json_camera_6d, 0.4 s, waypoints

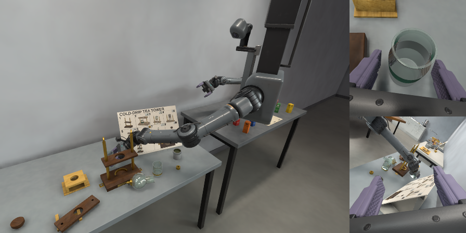R 204 -190 1331, -57 40 -72, -62 -78 5, 81. L -385 258 1076, -78 63 -2, -36 -42 83, 83. Base. Camera 757, 5 -90 -42
{"right": {"position": [0.204, -0.190, 1.331], "rotation": [0.536, -0.477, -0.697, -0.623, -0.780, 0.054], "gripper": 0.081}, "left": {"position": [-0.385, 0.258, 1.076], "rotation": [-0.515, -0.654, -0.553, -0.365, -0.417, 0.833], "gripper": 0.083}, "base": [0.000, 0.000, 0.000]}

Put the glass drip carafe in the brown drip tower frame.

{"right": {"position": [0.204, -0.190, 1.331], "rotation": [0.536, -0.477, -0.696, -0.623, -0.780, 0.054], "gripper": 0.081}, "left": {"position": [-0.385, 0.259, 1.076], "rotation": [-0.516, -0.654, -0.553, -0.364, -0.417, 0.833], "gripper": 0.035}, "base": [0.000, 0.000, 0.000]}
